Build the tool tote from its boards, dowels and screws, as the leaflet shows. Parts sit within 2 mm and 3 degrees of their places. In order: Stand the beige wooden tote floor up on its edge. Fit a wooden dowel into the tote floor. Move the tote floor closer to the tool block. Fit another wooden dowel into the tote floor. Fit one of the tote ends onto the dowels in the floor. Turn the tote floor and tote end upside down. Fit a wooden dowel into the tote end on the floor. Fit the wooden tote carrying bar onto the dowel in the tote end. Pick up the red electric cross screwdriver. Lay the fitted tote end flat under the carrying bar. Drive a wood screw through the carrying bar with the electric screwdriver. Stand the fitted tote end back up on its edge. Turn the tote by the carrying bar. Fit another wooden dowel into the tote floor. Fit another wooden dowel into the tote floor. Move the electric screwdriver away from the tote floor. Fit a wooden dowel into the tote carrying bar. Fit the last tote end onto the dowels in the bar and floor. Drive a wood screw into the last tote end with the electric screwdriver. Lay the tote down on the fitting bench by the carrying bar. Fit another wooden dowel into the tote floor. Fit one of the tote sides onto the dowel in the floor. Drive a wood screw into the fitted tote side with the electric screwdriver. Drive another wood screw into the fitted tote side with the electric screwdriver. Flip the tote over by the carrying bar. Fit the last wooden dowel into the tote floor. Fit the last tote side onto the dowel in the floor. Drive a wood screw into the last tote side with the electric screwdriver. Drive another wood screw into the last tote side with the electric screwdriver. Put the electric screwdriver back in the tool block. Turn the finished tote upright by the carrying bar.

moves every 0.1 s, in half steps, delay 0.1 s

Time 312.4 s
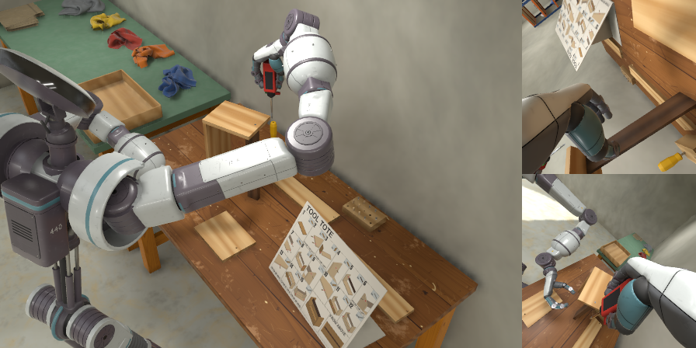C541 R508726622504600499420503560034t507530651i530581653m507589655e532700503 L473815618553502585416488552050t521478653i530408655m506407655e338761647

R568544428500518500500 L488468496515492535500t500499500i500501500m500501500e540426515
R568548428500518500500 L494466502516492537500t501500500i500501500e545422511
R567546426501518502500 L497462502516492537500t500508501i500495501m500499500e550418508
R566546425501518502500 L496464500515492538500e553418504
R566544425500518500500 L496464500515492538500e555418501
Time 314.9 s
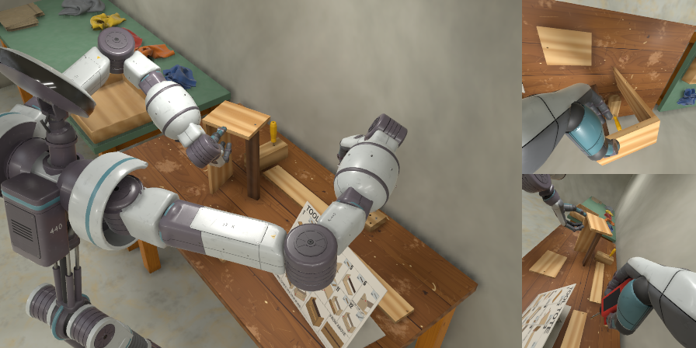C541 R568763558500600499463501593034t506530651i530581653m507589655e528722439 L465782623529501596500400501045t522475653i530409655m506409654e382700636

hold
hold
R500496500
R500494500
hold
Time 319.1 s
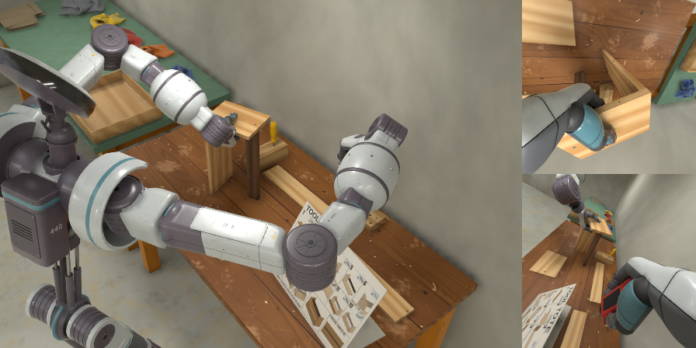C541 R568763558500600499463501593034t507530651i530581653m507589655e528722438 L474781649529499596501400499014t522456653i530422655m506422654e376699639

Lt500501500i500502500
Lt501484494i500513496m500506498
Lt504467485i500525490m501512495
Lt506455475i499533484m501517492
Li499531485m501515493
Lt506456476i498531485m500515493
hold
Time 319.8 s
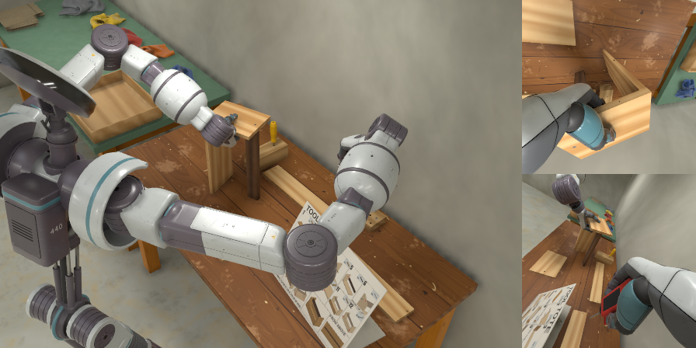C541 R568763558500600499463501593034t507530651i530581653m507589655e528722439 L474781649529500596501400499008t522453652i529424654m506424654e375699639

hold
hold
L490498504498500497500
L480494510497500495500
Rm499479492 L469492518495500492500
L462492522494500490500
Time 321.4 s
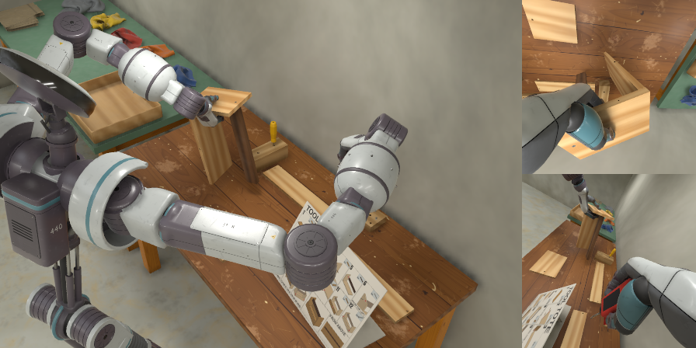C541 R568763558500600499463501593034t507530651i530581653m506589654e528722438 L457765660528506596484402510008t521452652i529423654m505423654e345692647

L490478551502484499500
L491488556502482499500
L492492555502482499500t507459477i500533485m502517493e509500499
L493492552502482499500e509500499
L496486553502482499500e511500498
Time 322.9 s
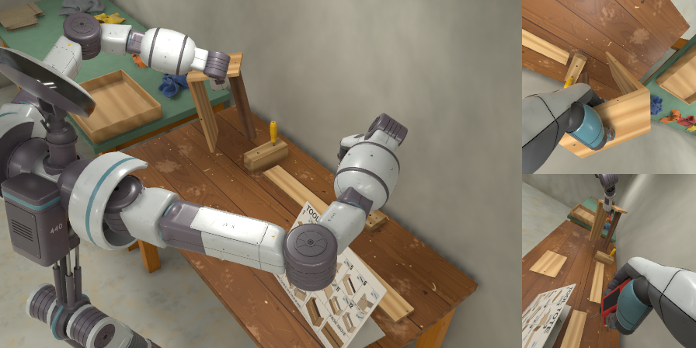C541 R568763558500600499463501593034t507530651i530581653m506589654e528722438 L453755702482506598480402502008t521451651i530423655m507422654e354693645

L511502543502482499500e544518491
L515524531502484499500e550530492
L517536520502486499500e547534492
L513546509t507460478i499534484m500518491e537534495
L508546502502496499500e524530497
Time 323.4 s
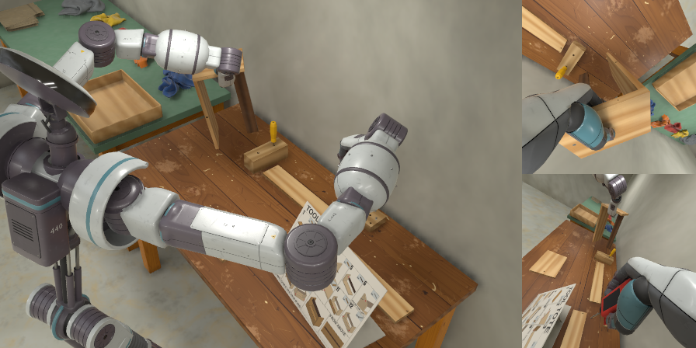C541 R568763558500600499463501593034t507530651i530581653m506589654e528722438 L456760711468506595480402499008t522451651i530423655m507422654e365699643

L502536499e512522500
L498532497e508518502
L496528498
L499518498
L499506498501500502500
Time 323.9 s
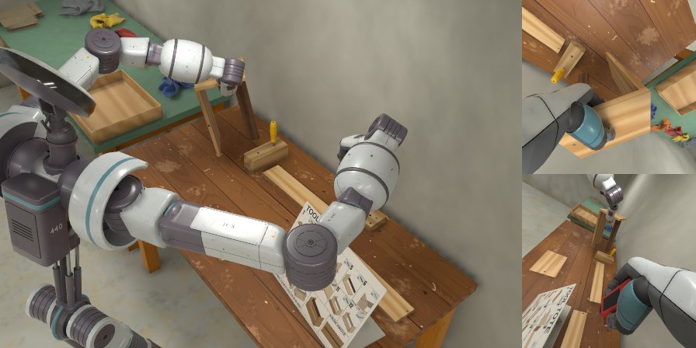C541 R568763558500600499463501593034t507530651i530581653m506589654e528722438 L457770712467506594479402498008t522451652i531423655m506422654e368705643

hold
Rt510545484m501479493
hold
hold
hold
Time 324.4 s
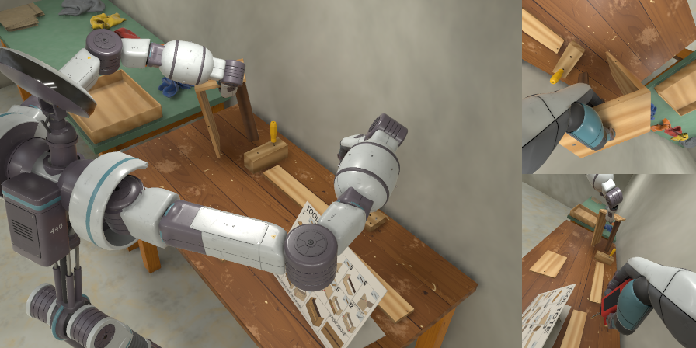C541 R568763558500600499463501593034t506530651i530580653m507589654e528722438 L457770712467505594480402498008t522451652i531423655m506422654e369706643

hold
L498494497
hold
hold
hold
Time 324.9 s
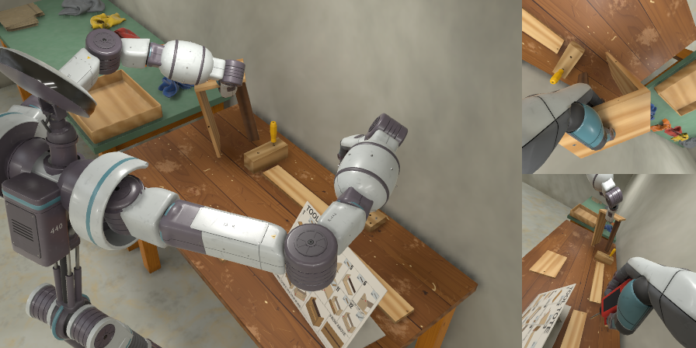C541 R568763558500600499463501593034t505530651i530580653m507589654e528722439 L457770711467505594480402498008t522451652i531423655m506422654e369705643

hold
L499504498499500498500
L499512498498500497500
L497518499497500495500
L497518499t507460479
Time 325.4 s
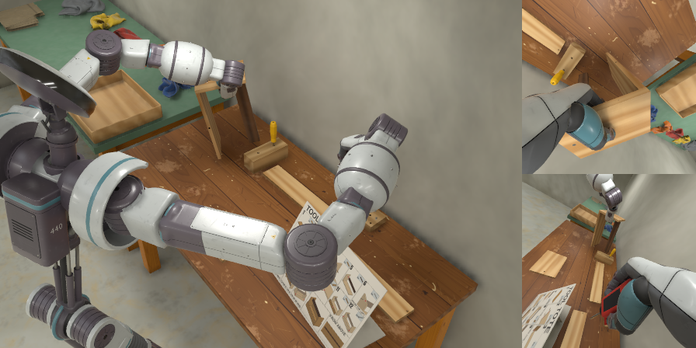C541 R568763558500600499463501593034t505530651i530580653m507589654e528722439 L457773711467507594479402500008t522451652i531423655m506422654e368706644

L497516499498502497500
Rt513545484m499479492 L499514498498502497500
hold
L501498497501500497500
hold
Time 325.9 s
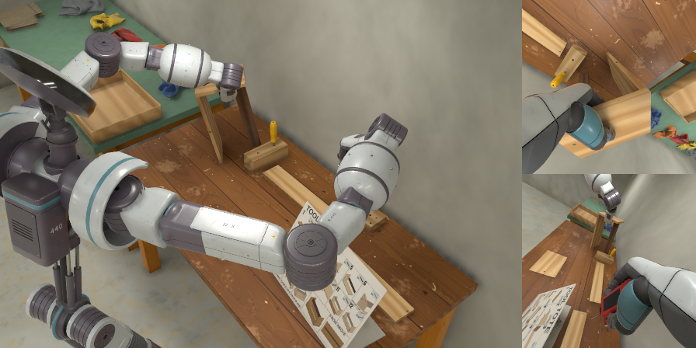C541 R568763558500600499463501593034t506530651i530580653m507589654e528722439 L456777712468510594476403502008t522451652i531423655m506422654e367709645

hold
L499500498
L499502498
hold
hold
L488502496500500496500
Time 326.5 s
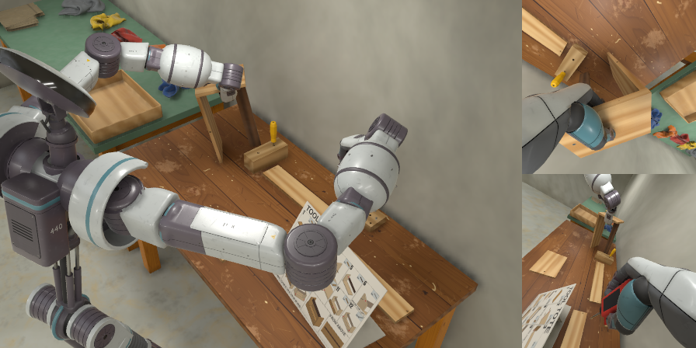C541 R568763558500600499463501593034t506530651i530580653m507589654e528722439 L457777712468510594476403502008t522452652i531424655m506423654e367709645

L478502495500500493500
L465502497501500490500
L458502494500500488500e447488517
L454502494499500487500e438488518
L452504492499500487500e434490516
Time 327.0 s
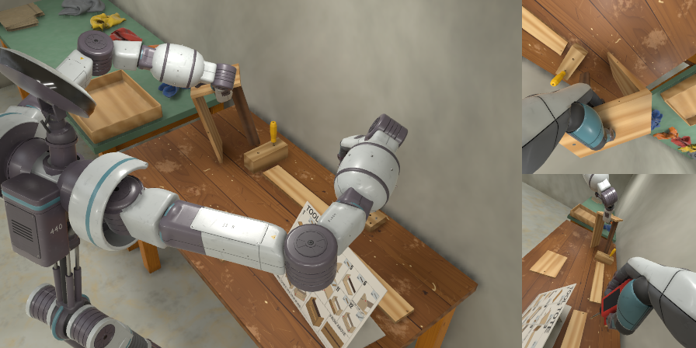C541 R568763558500600499463501593034t506530651i530580653m507589654e528722439 L451777711468511594470405501008t521453652i531425654m506423654e359708647

L451506493499500484500e430494516
L448506493499500484500t509458478e427496516
L446510494499500484500e426500514
L446510494500500486500e428502510
L448512493500500486500e429504507
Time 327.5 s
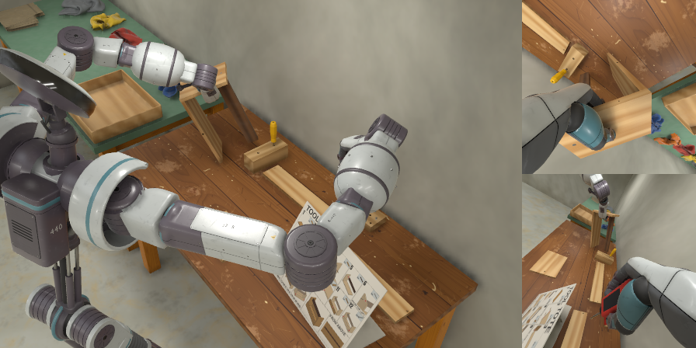C541 R568763558500600499463501593034t506530651i530580653m507589654e528722439 L438778710470514594458409501008t522453652i531425654m506423654e342706651

L448514493499502484500e426506507
L450514492499502484500
L448516493499500484500
L450518492499500484500
R500496500 L450520492501500483500
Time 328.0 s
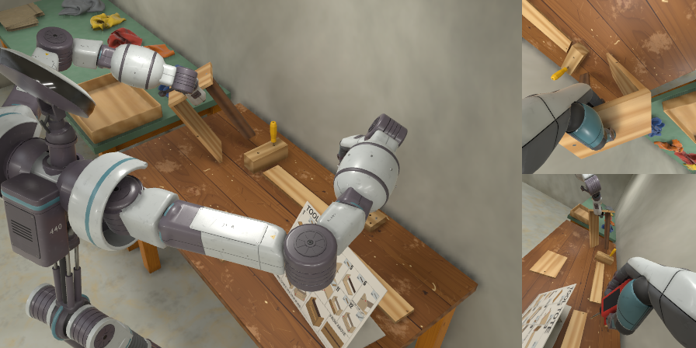C541 R568763558500600499463501593034t506530651i530580653m507589654e528722439 L425780709472517595446416500008t522453652i531425654m506424654e324708653

L451522493502502485500
L452524492500502486500
L452524492499500484500e435516494
L454524491499500484500e435516491
L455526493500502486500e434520490
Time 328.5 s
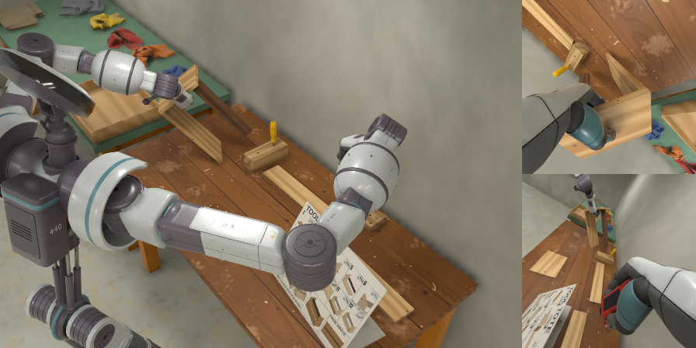C541 R567763558500600499463501593034t506530651i530580653m507589654e528722438 L412785708474520595435424499008t522453652i531425654m506424654e306712652

L455526493502502485500e436524489
L454530494502502485500e435526487
L455524496502502485500e435524484
L455522496502502485500e439524482
L454526494502500485500e440526481
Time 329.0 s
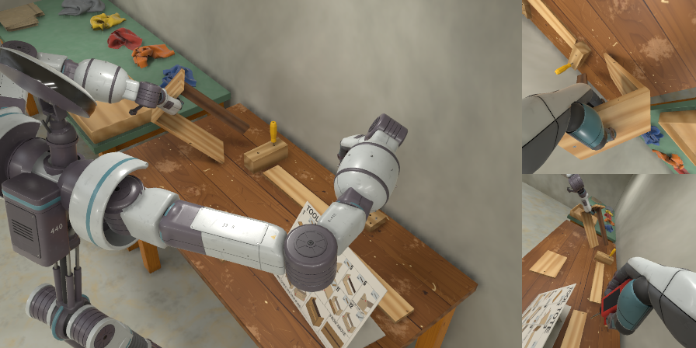C541 R568763558500600500463500593034t506530651i530580653m507589654e528722438 L401792707478522595426433498008t523452652i531424655m506424654e290718649

L454528494502500485500e442528480
L459526495500500486500e448524481
L475518497501502490500
hold
L499498498
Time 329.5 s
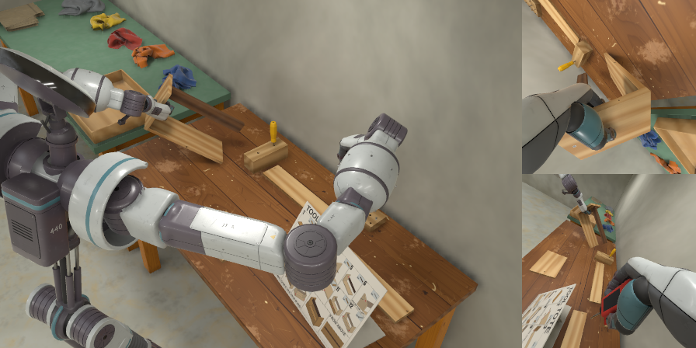C541 R568763558500600499463501593034t506530651i530580653m507589654e528722438 L391799706481524595418443498008t523453652i531424655m506424654e277724645

hold
hold
hold
L483512496500500493500
L469526496501500487500
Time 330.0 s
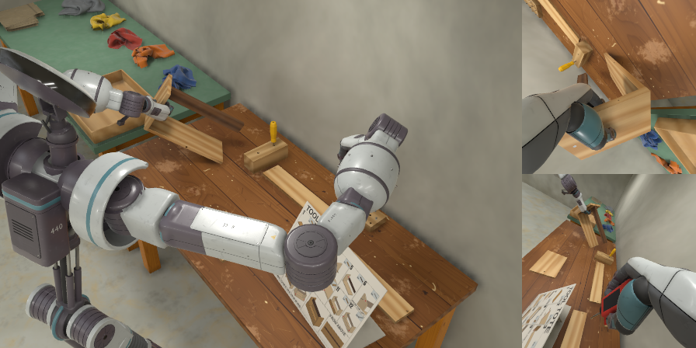C541 R568763558500600499463501593034t506530651i530580653m507589654e528722438 L391799706481524595418443498008t523452652i531424655m506424654e277724644

L456536495500500486500
L459534495502500485500
L462534496502500485500
L463536495502502485500
L463538495502502485500
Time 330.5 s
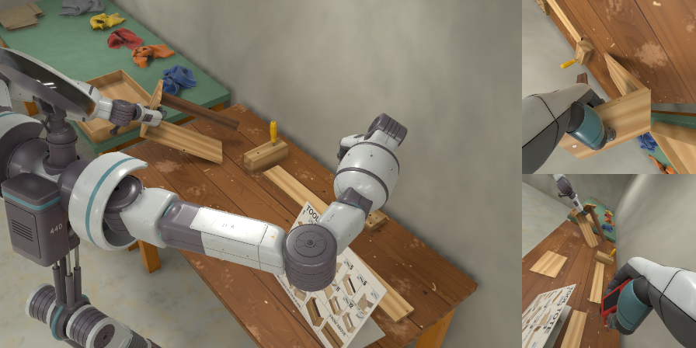C541 R568762558500600499463501593034t506530651i530580653m507589654e528722438 L382807705483525595412453497008t523453652i531424655m506424654e266731639

L463540495502502485500e466522477
L466540495502500485500
L467538497502500485500
L469540496502500485500
L469542496502502485500
